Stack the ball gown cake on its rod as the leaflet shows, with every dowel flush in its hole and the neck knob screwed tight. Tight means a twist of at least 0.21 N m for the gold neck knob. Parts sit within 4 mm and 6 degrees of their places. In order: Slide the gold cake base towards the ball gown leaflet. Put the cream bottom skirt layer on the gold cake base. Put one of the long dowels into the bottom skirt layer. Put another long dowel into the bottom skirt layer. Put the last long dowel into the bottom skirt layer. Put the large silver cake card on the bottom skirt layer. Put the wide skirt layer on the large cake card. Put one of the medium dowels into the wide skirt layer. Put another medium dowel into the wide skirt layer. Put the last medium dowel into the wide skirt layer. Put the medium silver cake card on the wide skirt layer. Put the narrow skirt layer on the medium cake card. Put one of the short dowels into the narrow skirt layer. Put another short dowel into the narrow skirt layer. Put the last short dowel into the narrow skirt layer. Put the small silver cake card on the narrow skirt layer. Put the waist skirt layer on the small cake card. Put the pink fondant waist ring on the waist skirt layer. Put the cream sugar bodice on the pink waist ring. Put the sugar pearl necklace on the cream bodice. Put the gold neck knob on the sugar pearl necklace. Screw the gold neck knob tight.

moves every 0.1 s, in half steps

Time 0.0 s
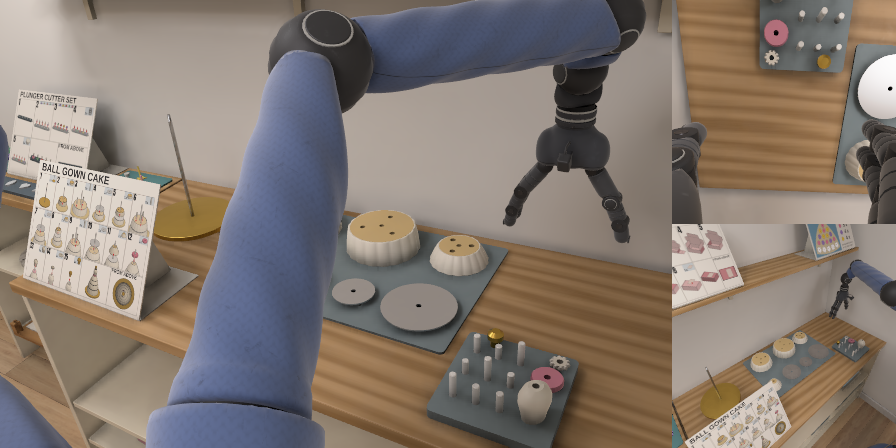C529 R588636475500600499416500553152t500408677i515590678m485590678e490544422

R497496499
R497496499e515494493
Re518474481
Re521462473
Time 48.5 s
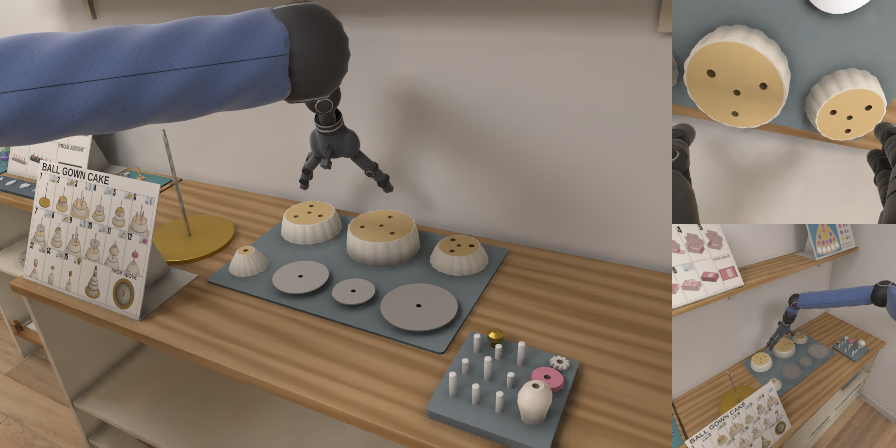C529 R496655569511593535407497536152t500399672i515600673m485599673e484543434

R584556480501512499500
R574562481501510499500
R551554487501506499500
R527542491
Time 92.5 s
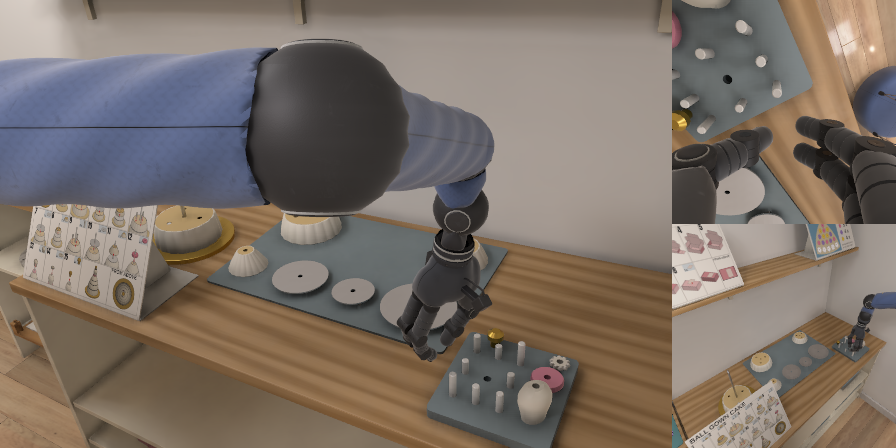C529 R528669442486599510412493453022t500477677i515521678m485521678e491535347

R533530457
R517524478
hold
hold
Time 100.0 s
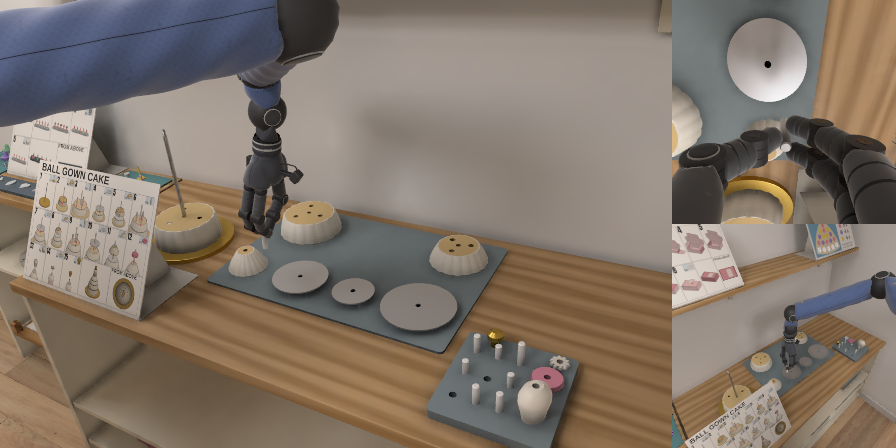C529 R446659542483598502447493416003t500487676i515511677m485513678e481531439

R426494585501488499500t500501500i500501500m500497499
R425496584501488499500m500498499
R426492585501488499500
R425494584500488500500
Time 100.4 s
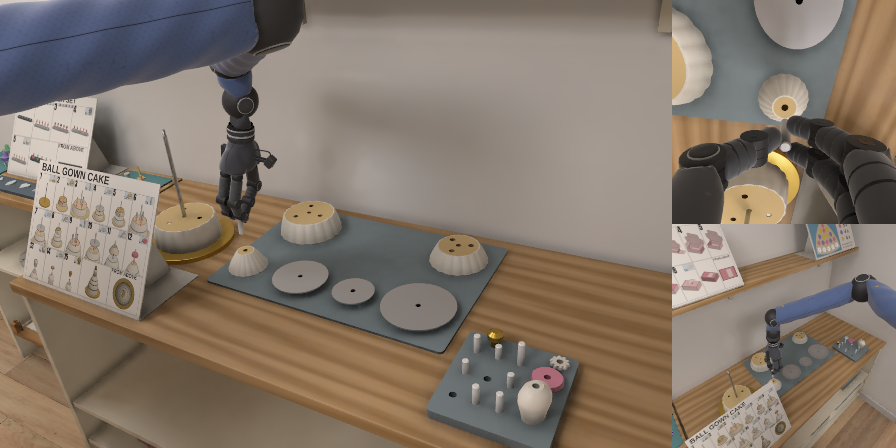C529 R433659559483599501454493412004t500486677i515512677m485513678e470532460

R424496582500488500500t500501500e433504592
R424496582501488499500e428502589
R424496582501486499500m500499500
R424496582503486500500i500501501
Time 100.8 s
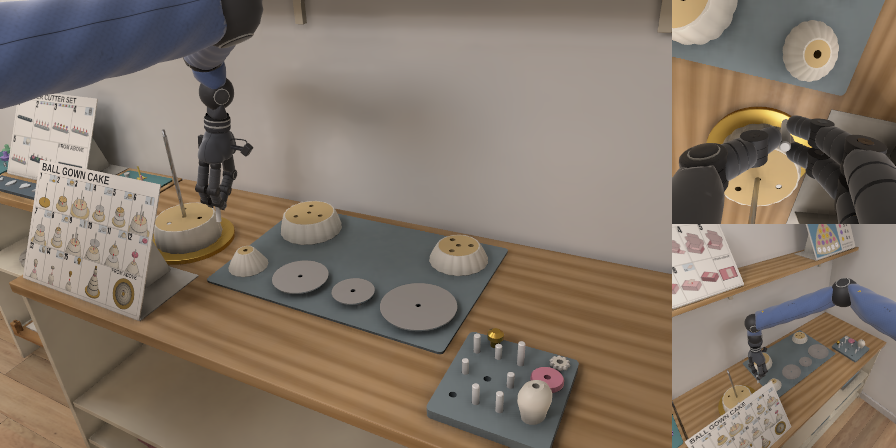C529 R417659577483599499463492408004t500486677i515512677m485513678e455533478

R422504578
R425508572501496499500i500501500
R437510553
R454508533
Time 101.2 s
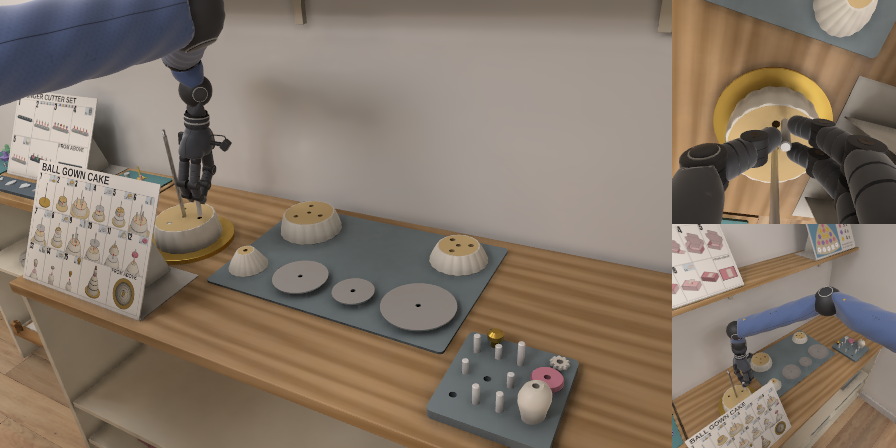C529 R401661593483599498467492406005t500486677i515513678m485514678e438536493

R476504512
hold
hold
hold
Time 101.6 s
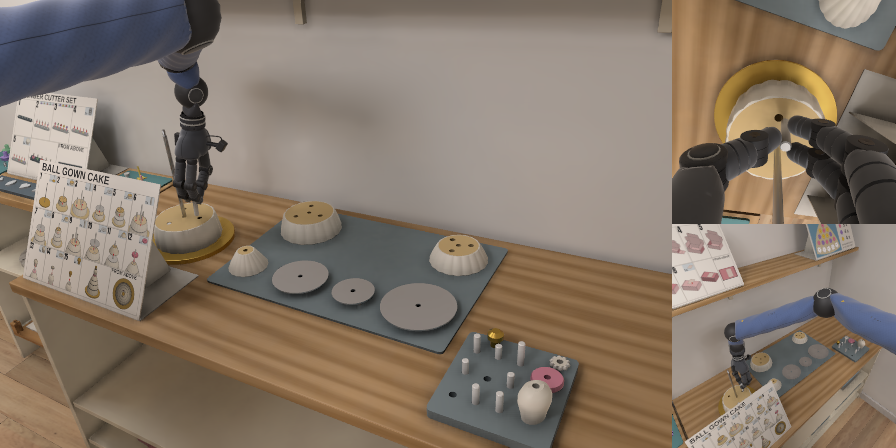C529 R399661594483599499467493406005t500486677i515513678m485514678e436537494

hold
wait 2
R496498499
hold
hold
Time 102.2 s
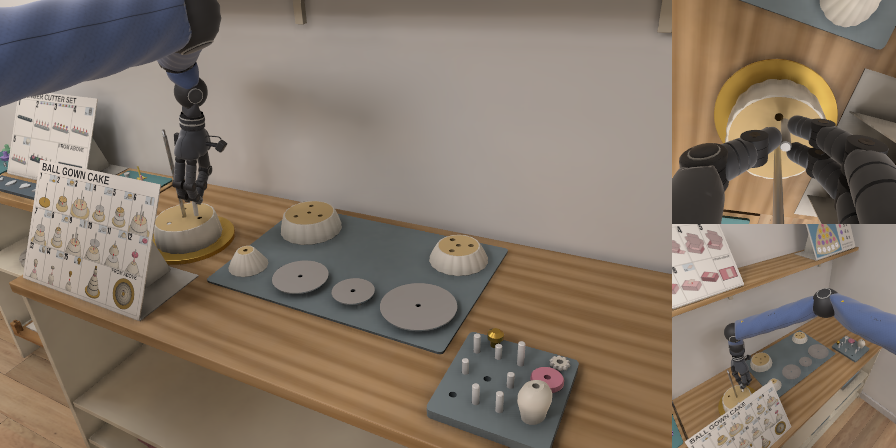C529 R399662594483599499467493406005t500486677i515513678m485514678e436537494

R496502501502500493500
R496504507502500487500
R493504507502500487500
R496502504502500490500
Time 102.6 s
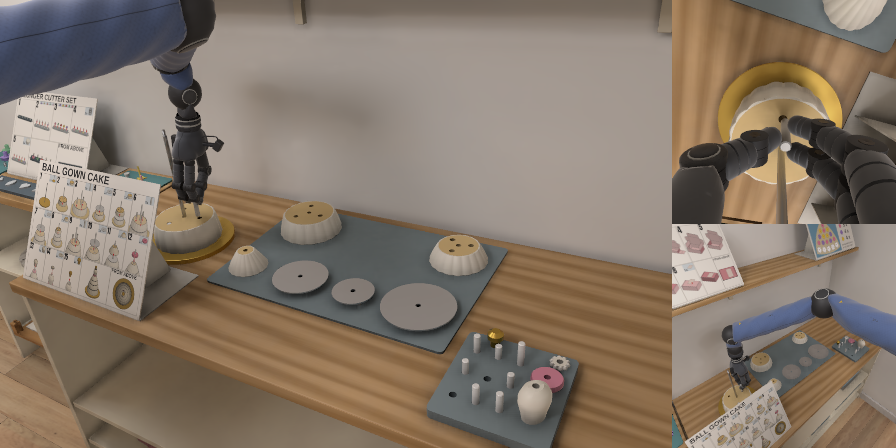C529 R399663595489599500467496406005t500486677i515513678m485514678e433537496

hold
hold
hold
hold
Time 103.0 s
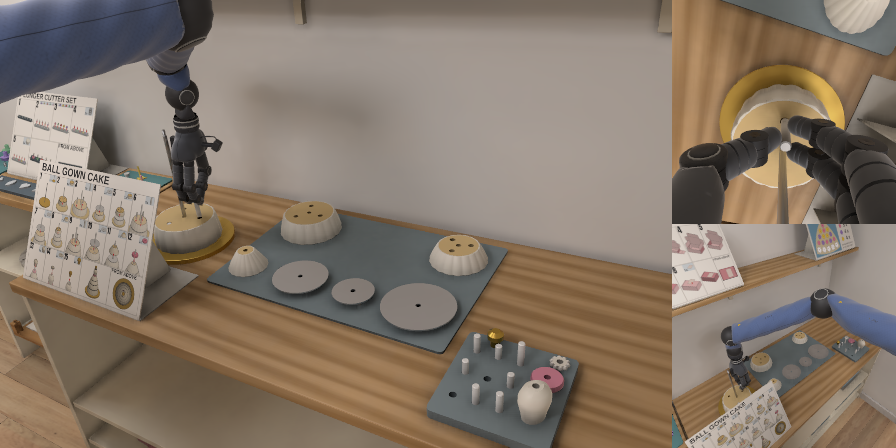C529 R399663595491600500467497406005t500486677i515513678m485514678e433536497

R496500501
R496502501
R494504500
R496504499
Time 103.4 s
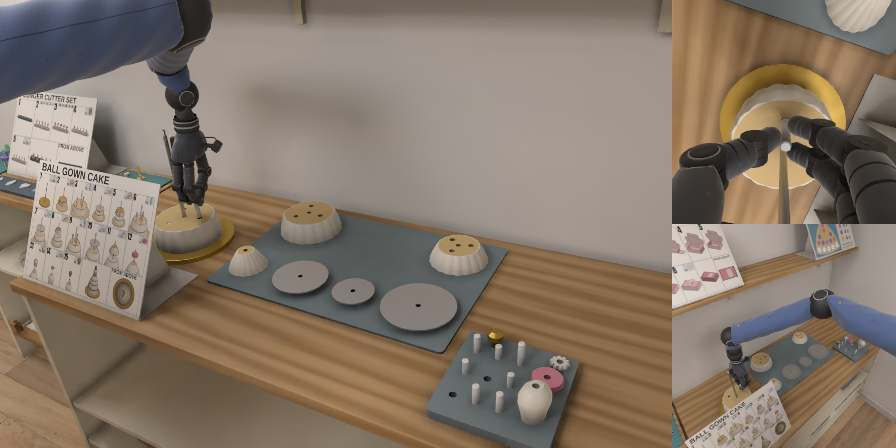C529 R399664595491600500467497406005t500486677i515513678m485514678e432537497

R499506499
R499508499
hold
R496500499
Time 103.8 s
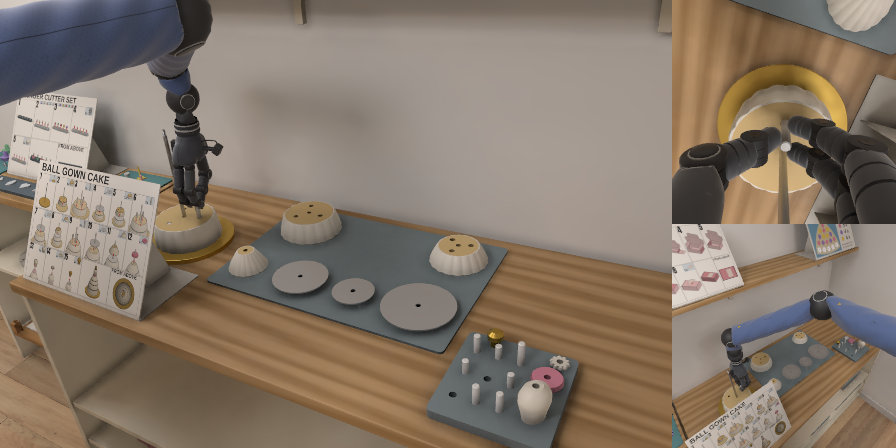C529 R399666595491600500467497406005t500486677i515513678m485514678e432538497

hold
hold
R499514499
R499528499
R496534499
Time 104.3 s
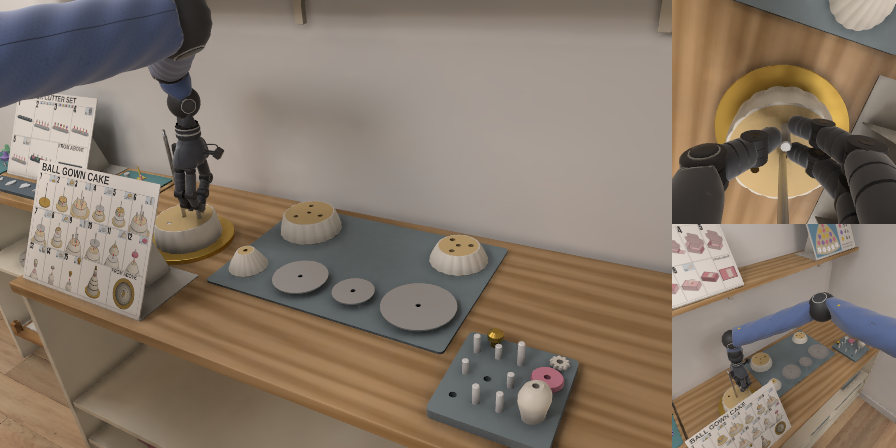C529 R399668595491600500467497406005t500486677i515513678m485514678e431540497

R497526500
R497514497
hold
hold
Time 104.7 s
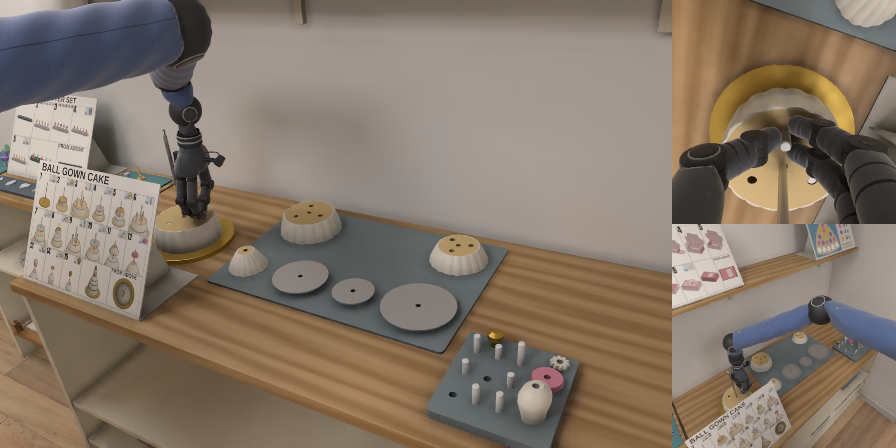C529 R399673595491600500467497406005t500486677i515513678m485514678e431543498

hold
R497498500
hold
Rm500499500
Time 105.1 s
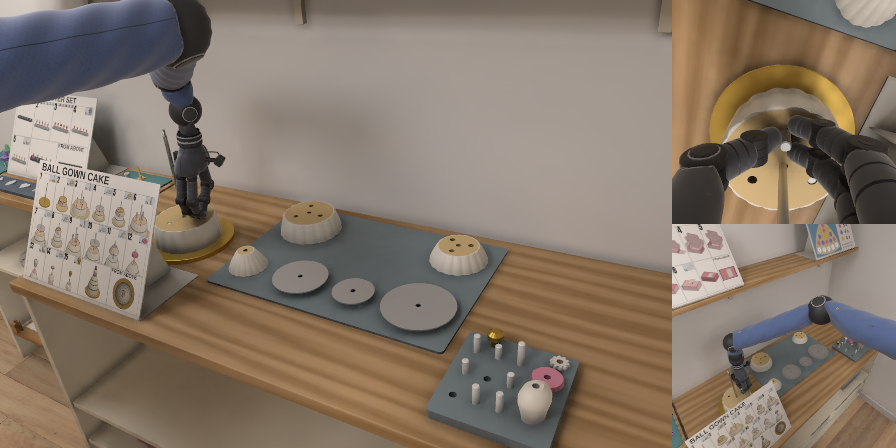C529 R399673595491600500467497406005t500486677i515513678m485514678e431543498

Rt500501500m500499500
Rt500498500i500502500m500502500
Rt500497500i500503500m500503500
Rt500495500i500505500m500504500
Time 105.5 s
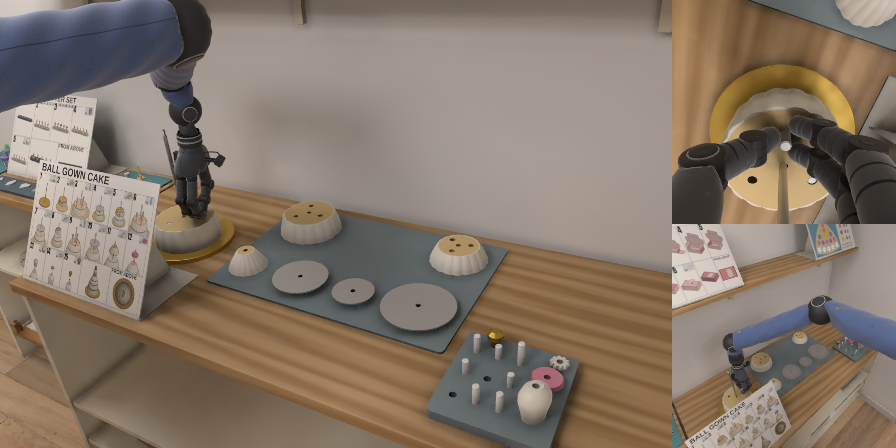C529 R399673595491600500467497406008t500485677i515514678m485516679e431543498

Rt500492500i500507500m500507500
Rm500505499
hold
Rm500501500
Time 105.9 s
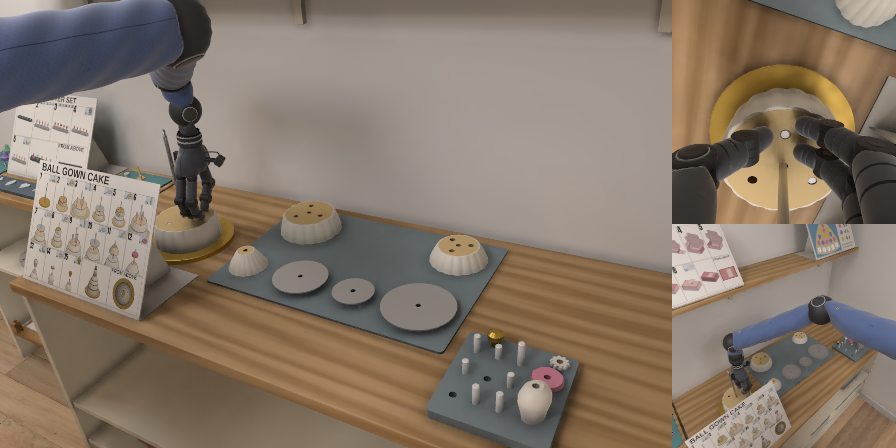C529 R399673595491600500467497406022t500477677i515521678m485522678e431543498

hold
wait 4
R497490500
R497478500
R497466497e499482504
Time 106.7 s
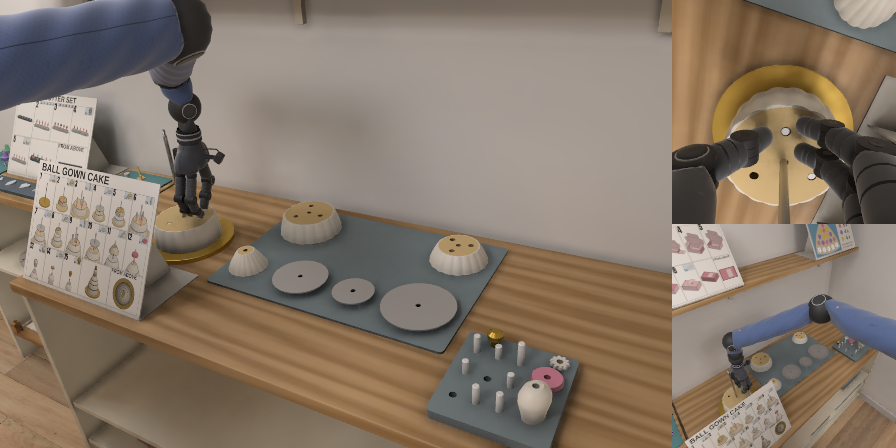C529 R399671595491600500466497406022t500477677i515521678m485522678e431542498

R497462497e497474503
R496468499e496484507
R497482500
hold
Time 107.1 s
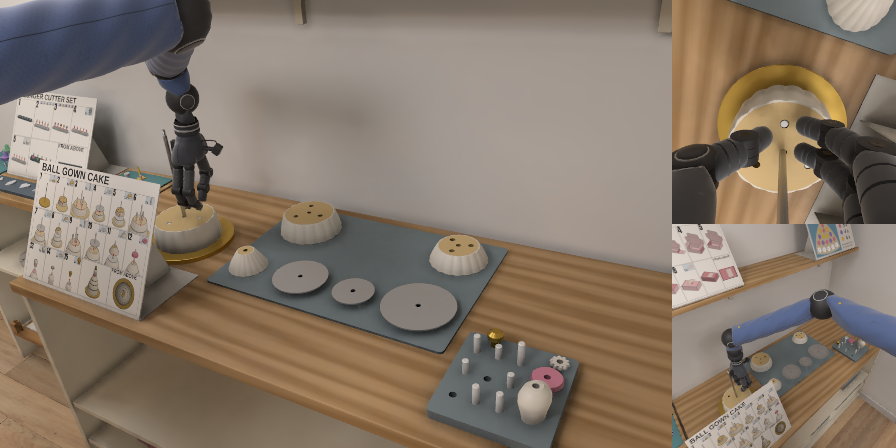C529 R399666595492600500466497406022t500477677i515521678m485522678e432537497

R497498500
hold
R503488492
R519472479
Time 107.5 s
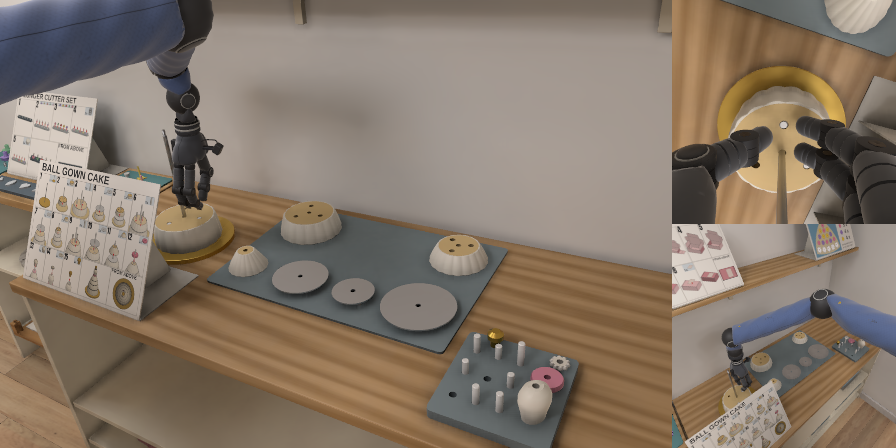C529 R399665595492600500467497406022t500477677i515521678m485522678e433537497

R540466461
R565472443
R576482432500498503500
R580486428
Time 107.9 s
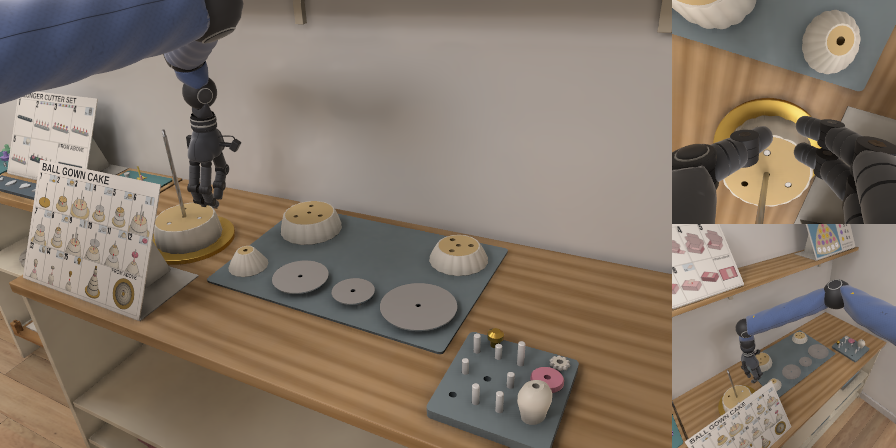C529 R412660584491600501467498406022t500477677i515521678m485522678e447532486

R580490428
R579494429497500503500e555488441
R579496429e555490439
R580496428
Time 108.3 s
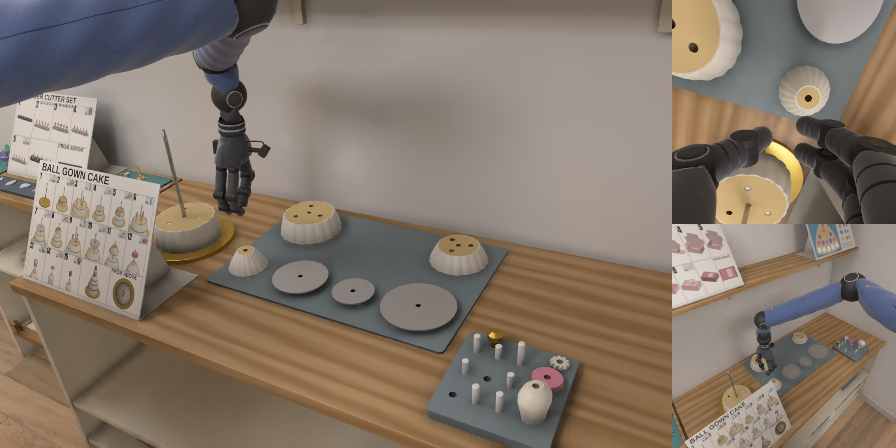C529 R432659567490599500467497406022t500477677i515521678m485522678e461529471

R582496426
R582498426499498501500
R580498428
R580500428
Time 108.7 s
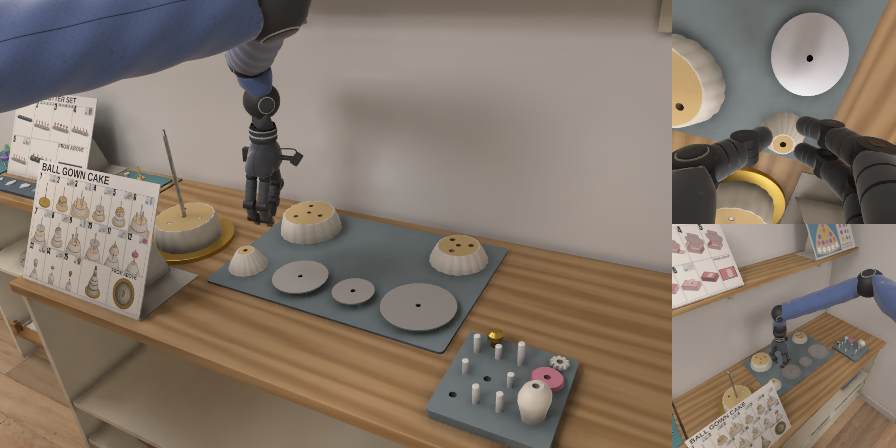C529 R450659551489599500468497405022t500477677i515521678m485522678e473527455

R580500428e534496440
R580500428499500501500e532494438
R580500428
R580500428
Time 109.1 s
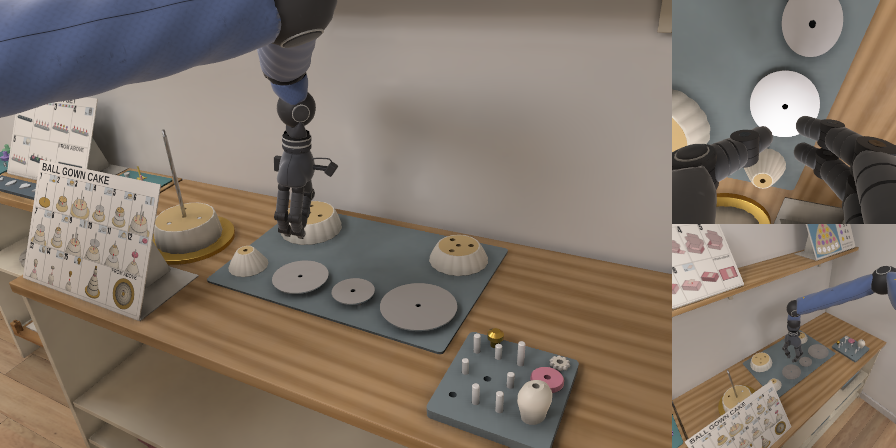C529 R469660536488599500468496405022t500477677i515521678m485522678e481526439

R580500428499498501500
R580500428
R580502428e518498449
R582502426
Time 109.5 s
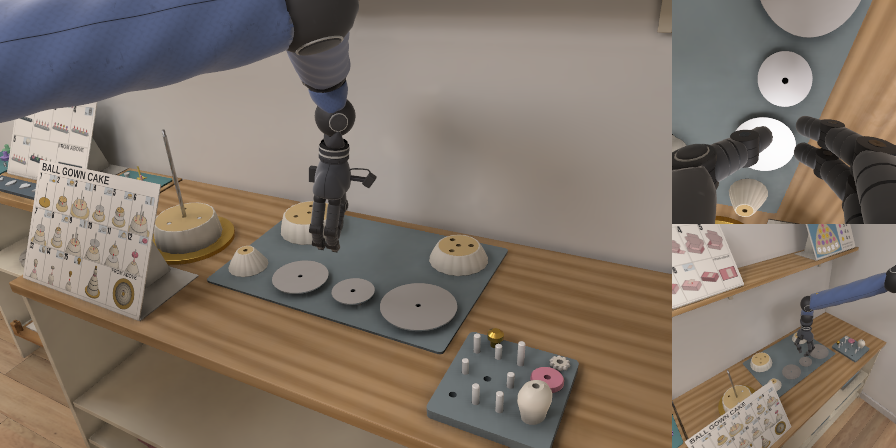C529 R487660520487599499469495405022t500477677i515521678m485522678e487525425

R580500428
R580502428499500501500
R580502428
R582502429
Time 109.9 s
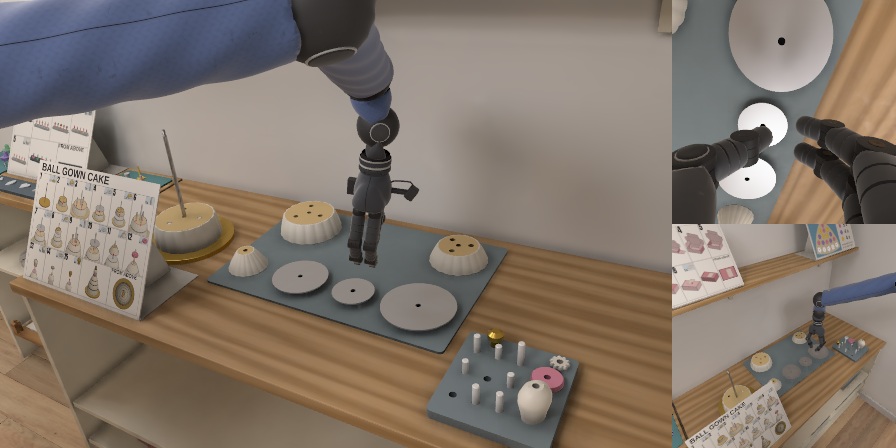C529 R505662505486599499469495405022t500477677i515521678m485522678e491525412

R580502428e511526453
R580502428
R580504425497500500500
R580502428499498501500
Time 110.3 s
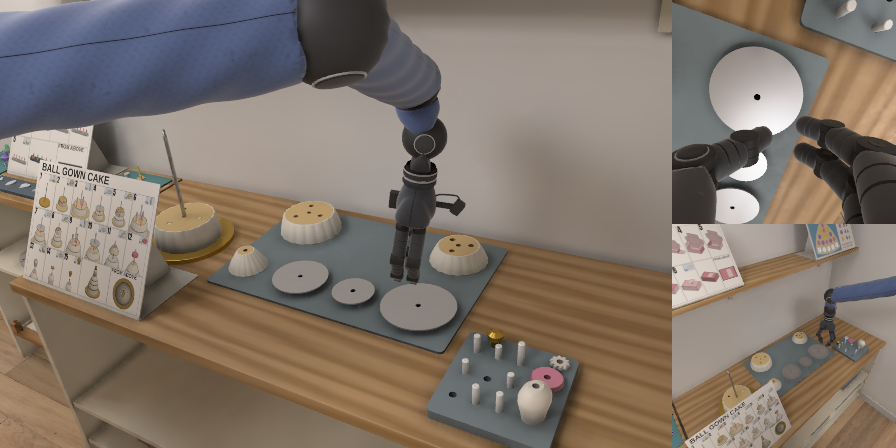C529 R521663491485599499469494405022t500477677i515521678m485522678e493528402

R579502429
R580504428
R579506429499500499500e500528492
R578508428e500532500
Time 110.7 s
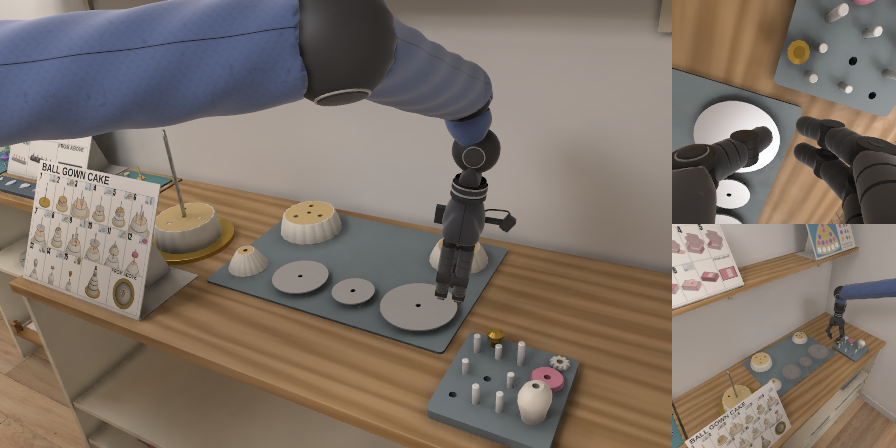C529 R541665474484599499470494405022t500477677i515521678m485522678e494531396

R579510426499500501500e498532510
R580510428e498526521
R579516429499498499500
R578514431
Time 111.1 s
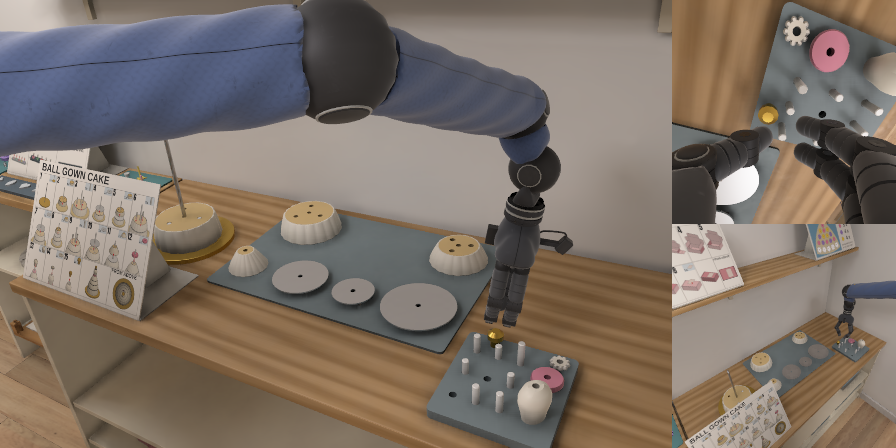C529 R557668461483598499471493405022t500477677i515521678m485522678e494535396

R560524442
R539530462499500499500e491558548
R517524480e491556542
R503512492
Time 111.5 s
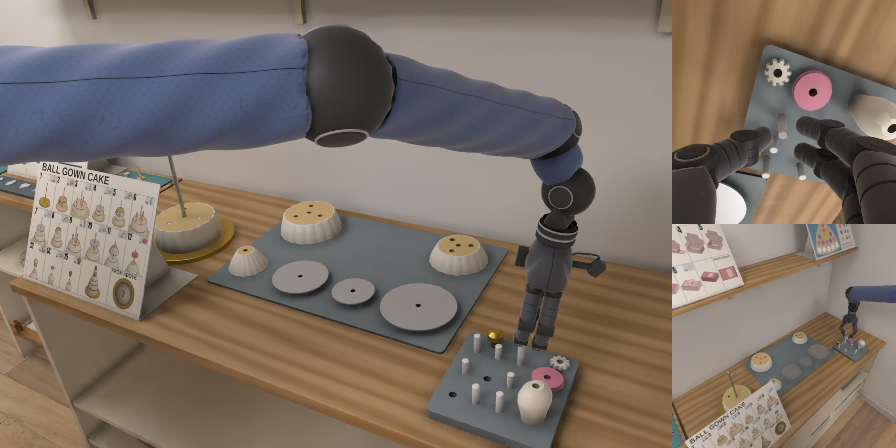C529 R568674452483598498471493405022t500477677i515521678m485522678e493543401

hold
hold
hold
R489510500
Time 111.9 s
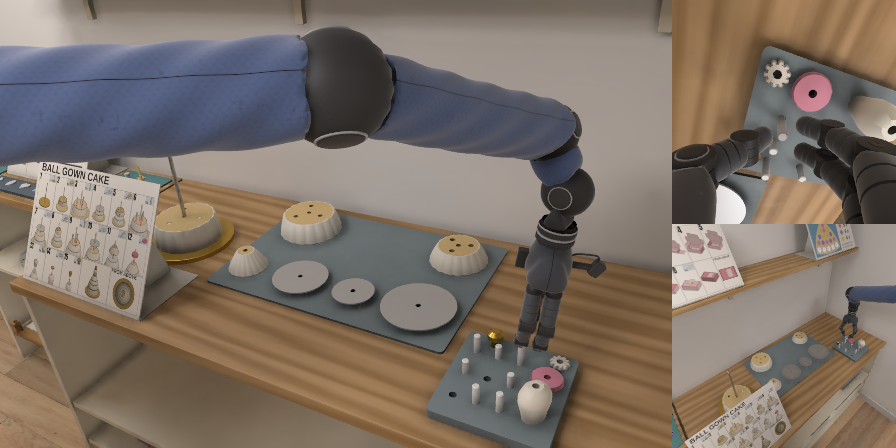C529 R567674452483599498471493405022t500477677i515521678m485522678e493544401

R487526501
R489530500
R493522498
R494510497
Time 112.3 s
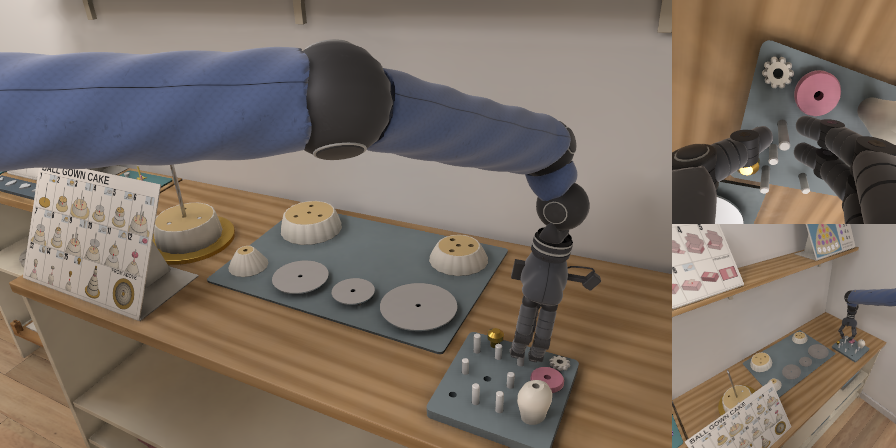C529 R566680452483599498471493405022t500477677i515521678m485522678e492547402

hold
R494496497
hold
Rt500506500i500497501m500495500
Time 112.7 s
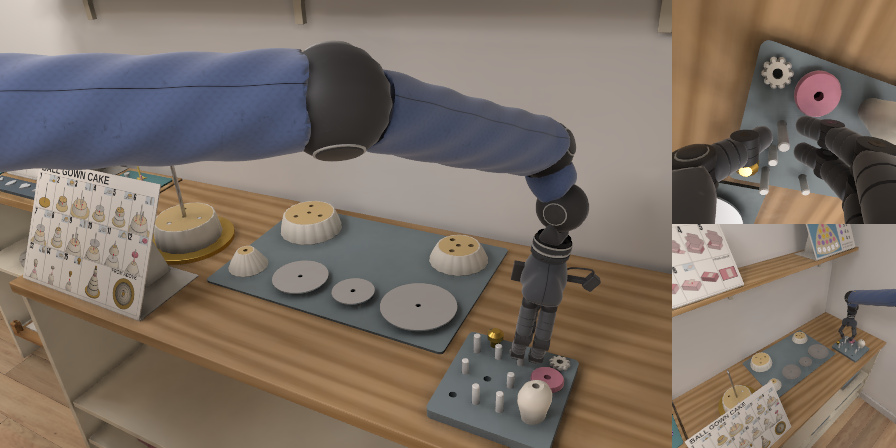C529 R566681452483599498471493405022t500477677i515521678m485522678e492548402

Ri500496501
Rt500506500i500495500m500494500
Rt500505500i500494500m500494500
Rt500505498i500496499m500497499
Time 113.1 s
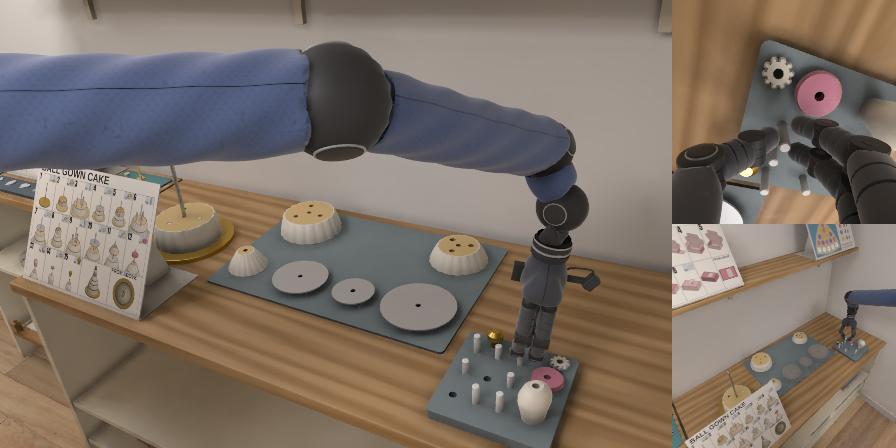C529 R566681452483599498471493405009t500484677i515516678m485515678e492548402

Rt500512495i500491497m500492497
Rt500502499i500498499m500498499
Rt500503499i500498499m500495498
Rt500505498i500497499m500492497
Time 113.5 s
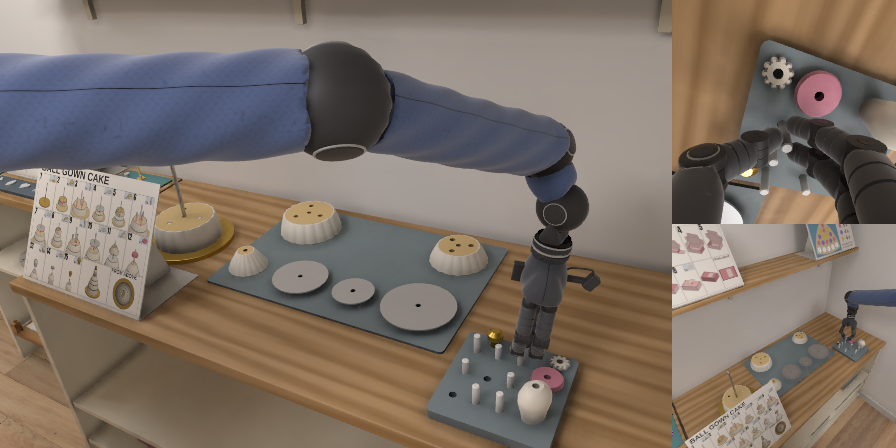C529 R566681452483599498471493405002t500488676i515511677m485514678e492548402

Rt500507497
Ri500497499
Rt500506498
R496494499t500505498m500493498
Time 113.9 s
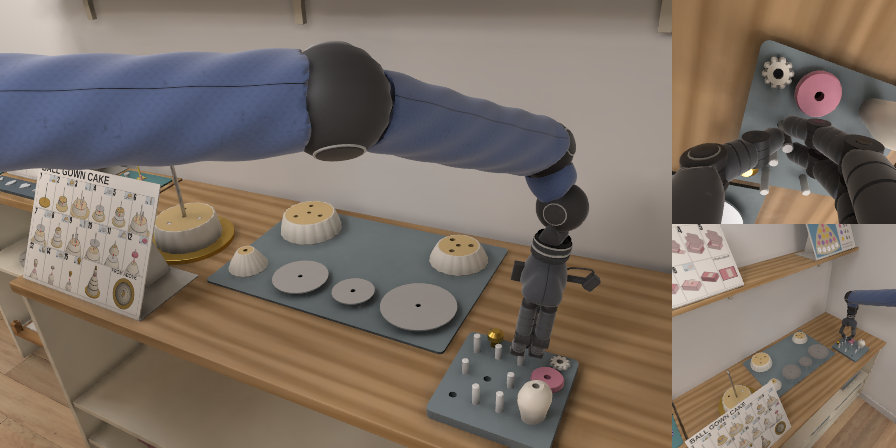C529 R566681452483599498471493405000t500489675i515508676m485513678e492548402

R496486499t500504498i500501500m500494498
R494476497t500503499m500495499
R494470497i500502501
R493468498t500502499m500494498
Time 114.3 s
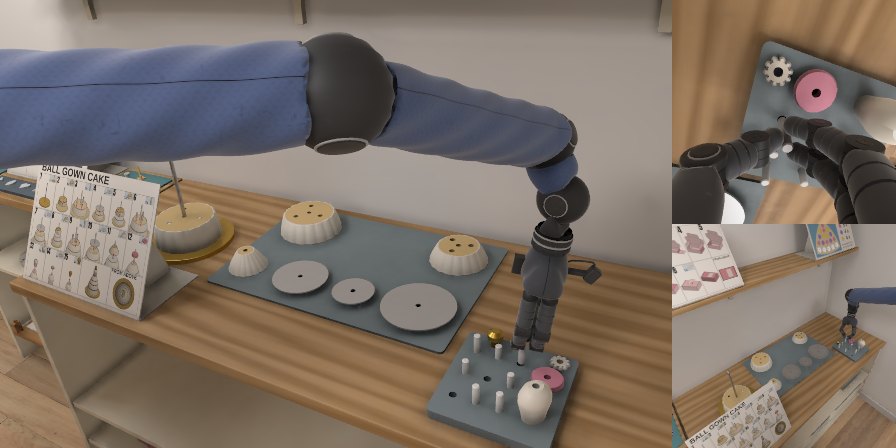C529 R566677452483599498471493405001t500488676i515509676m485514678e493545400

R494468497m500495498
R496470499t500502500i500501501
R496480499t500502500i500502501m500496499
hold
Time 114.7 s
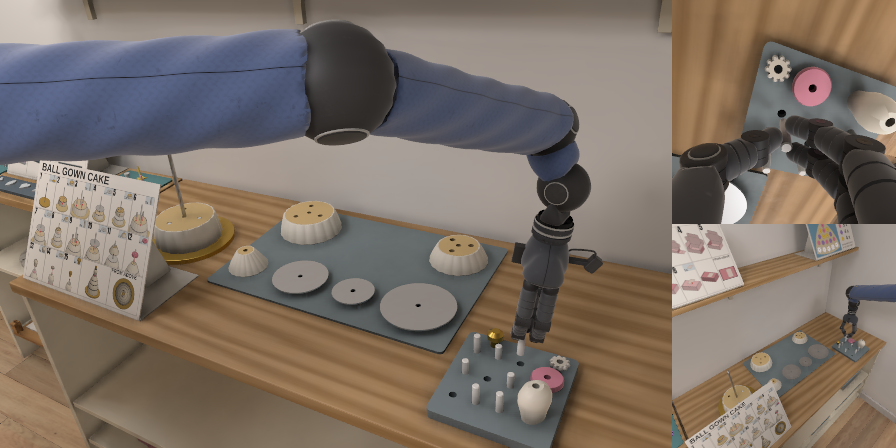C529 R566672452483599498471493405002t500487677i515511677m485513678e493542399

Rt500501499m500497499
Ri500501500m500498499
R496492499i500502500
R493478501t500501500
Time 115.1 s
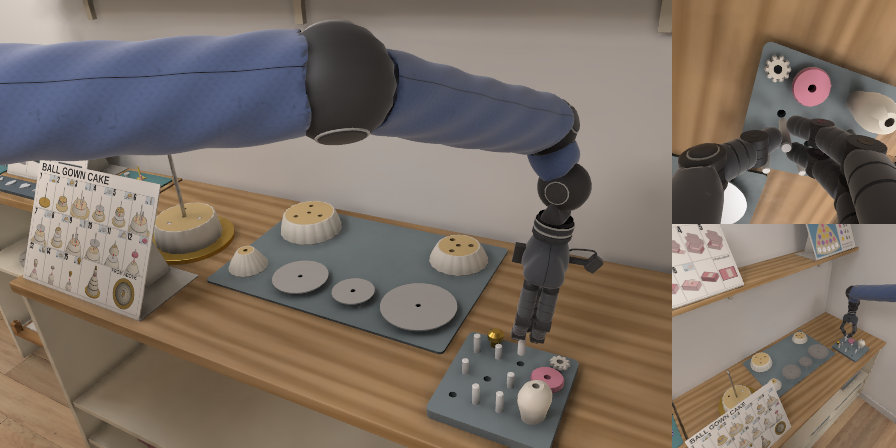C529 R566672452483599498471493405004t500487676i515512677m485513678e493542399

R486464508500498500500t500502500i500501500m500497499
R467462526500492500500t500504498i500498499m500495498
R447472549500482500500
R431480567500472500500t500503499i500498500m500496499
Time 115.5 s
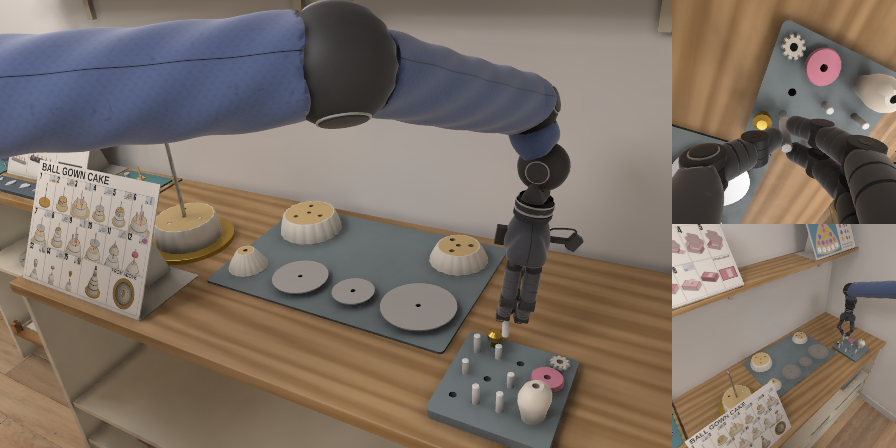C529 R559666460484599497480493402002t500487676i515511677m485513678e494537397

R422482578499466501500t500503499m500495498
R417484581499466501500t500505499i500498500m500494498
R417486581500468500500t500504498m500495498
R417488578500470500500t500503499i500500499m500496499e492488552
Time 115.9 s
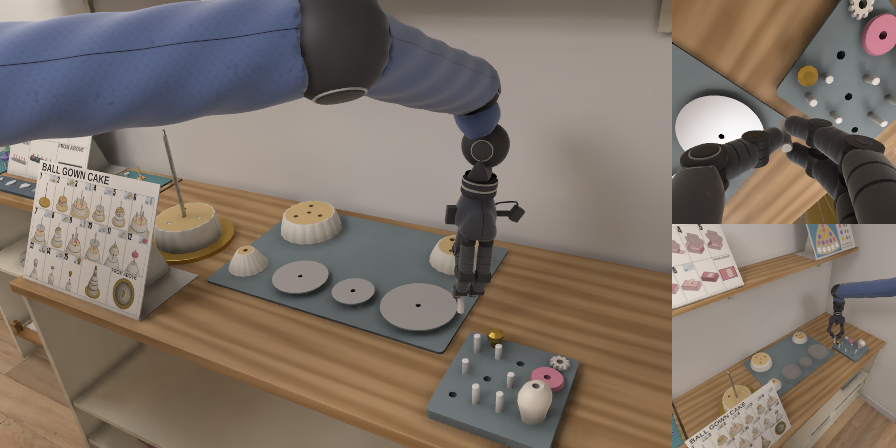C529 R542663477486599492505493400001t500488676i515509677m485513678e493533402

R417488578501470501500t500501500i500502501m500497499e489488558
R417488578500472503500
R417490578499472501500t500501500i500502501m500497499
R417490581500472500500t500501499m500498499
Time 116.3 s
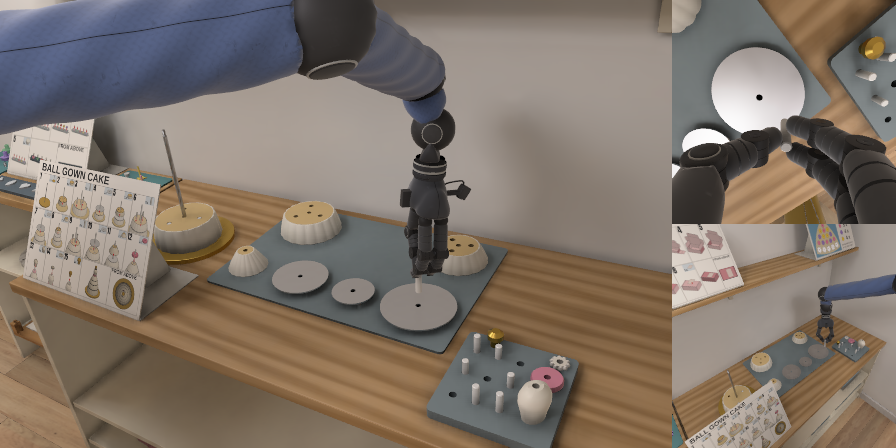C529 R524662494487599489526492404003t500487677i515511677m485513678e490529413

R418492579501474501500i500501500
R417492578501476501500i500501500
R415492579500474500500t500501500
R415492579500474500500t500502500m500497499
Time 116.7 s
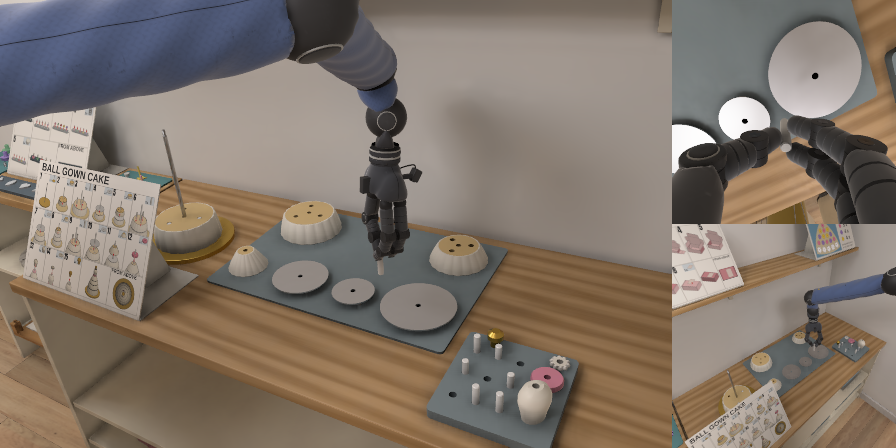C529 R507661511489599487544493411004t500486677i515512678m485513678e487528426

R415492579500474500500t500503499i500499500e469494580
R417494578500476500500
R417492578500476500500t500502499
R417492578501474501500t500501500
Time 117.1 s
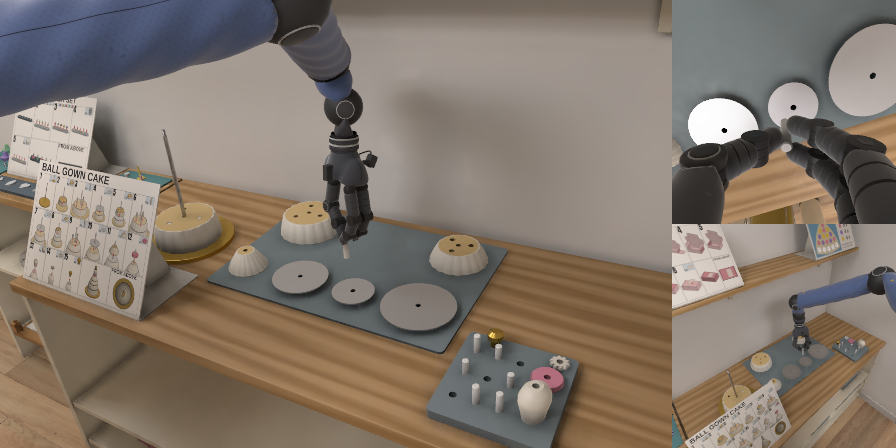C529 R490660528492599485560493421003t500487676i515512677m485513678e480526442

R417494578501474501500i500501500m500498500
R417494578500476500500
R415494579500476500500t500501499
R415492579500476500500
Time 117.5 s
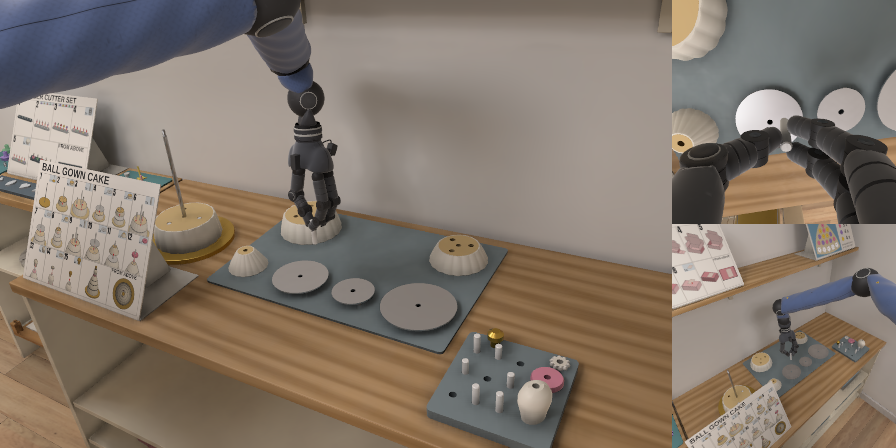C529 R474660543494598484573493432004t500487677i515512678m485514678e470526459

R415494576501474499500m500498499
R415494576501474499500t500501500
R415494576500476500500
R415494576500476500500m500498499
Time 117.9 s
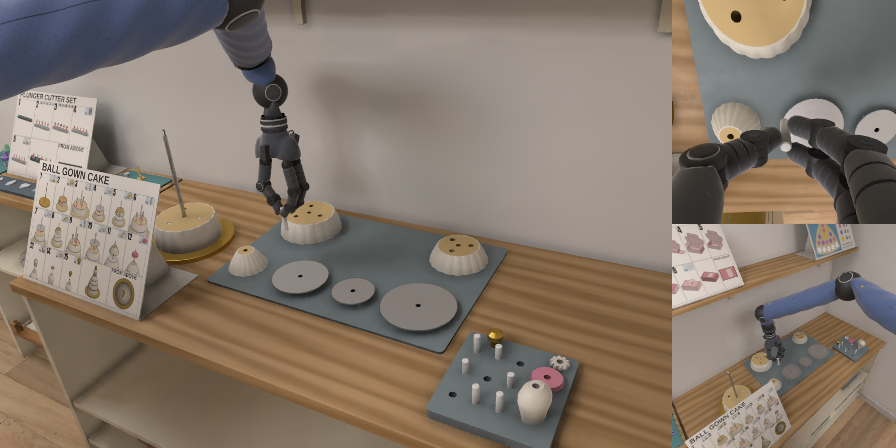C529 R457659560497598483584493446004t500486677i515512678m485513678e457526476

R415494576501474499500
R415494576501474499500e411508581
R414494575501474499500e403508580
R414494575501474499500
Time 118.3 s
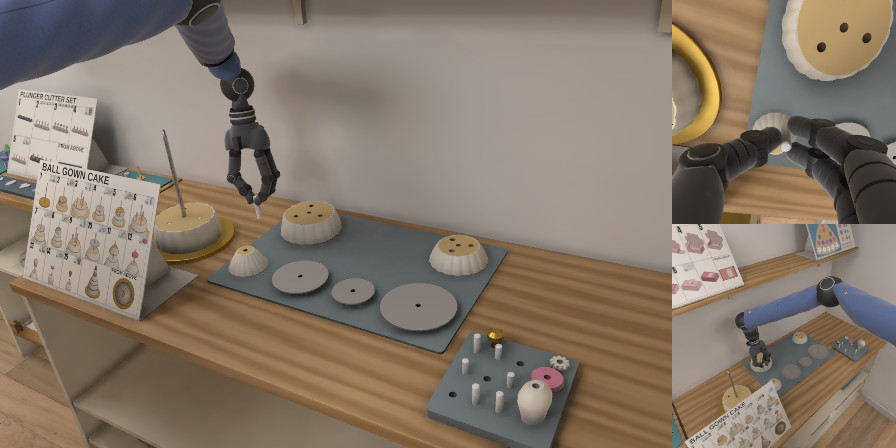C529 R437659579501598483594493466004t500486677i515512678m485513678e439526492

R413496574501472499500m500499500
R414496572500472500500
R411496572500472500500
R411498569501470499500
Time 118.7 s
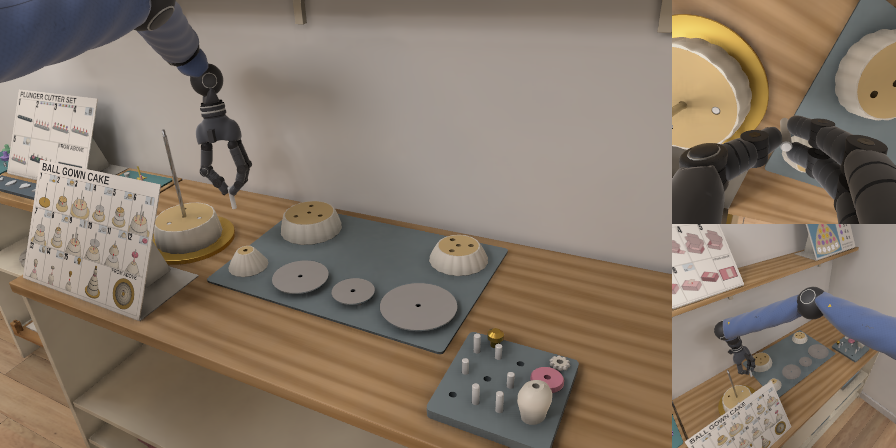C529 R418658595504598483599494486004t500486677i515512678m485514678e417529506

R407498568501468499500i500501500
R407498565501468499500
R404498562501466499500
R404502554501470499500
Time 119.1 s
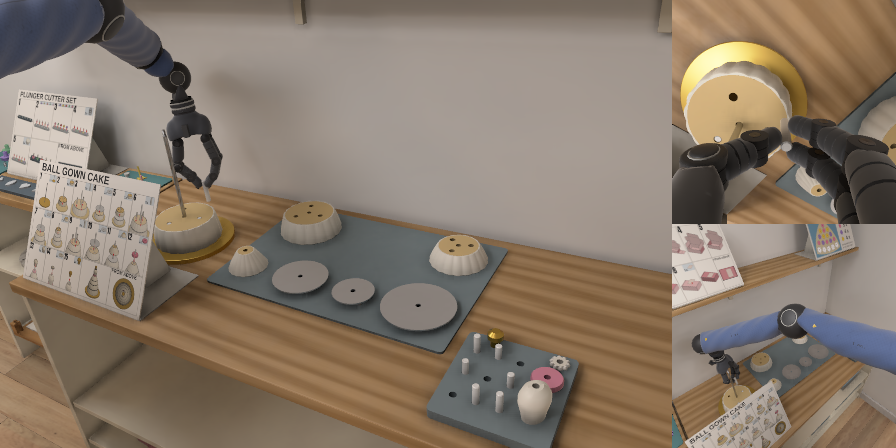C529 R401659608508599485599494508005t500486677i515513678m485514678e392534516

R406506544501476499500e374544530
R429510521501486499500e416530517
R455512499e465518507
R482514487e493518501
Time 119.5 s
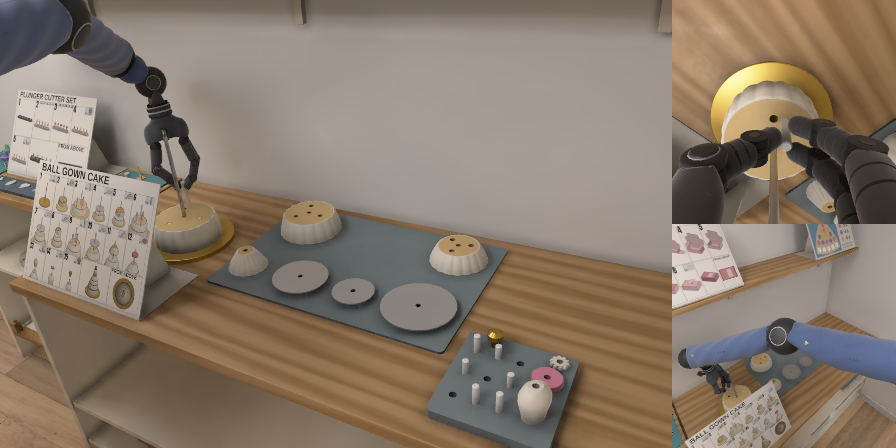C529 R386661614510598486598493519005t500486677i515513678m485514678e376538519

Re493512501
hold
hold
hold
